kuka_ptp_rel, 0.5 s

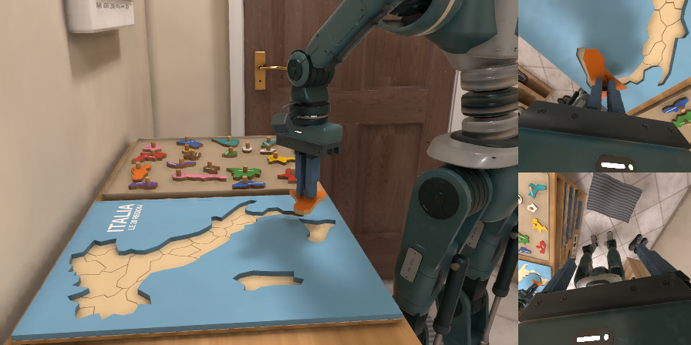R joints 96 34 -61 119 -69 115 -90, 331 -120 385, 0 0 -100, 0 -100 0, 110. L joints 71 141 -122 138 -115 50 -84, 51 450 83, 0 0 -100, 100 9 0, 10. Torso joints 500. Base. Camera -531 973 375, 77 -55 -32, -59 -81 0

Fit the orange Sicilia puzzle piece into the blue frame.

R: PTP_REL {A1 -0.16, A2 0.10, A3 -0.04, A4 0.18, A5 -0.13, A6 -0.10, A7 0.00}
L: PTP_REL {A1 -2.04, A2 -3.92, A3 -8.11, A4 -2.13, A5 -9.11, A6 -7.94, A7 10.47}
L: GRIP(0.0)
SET_torso({t1 1.3})
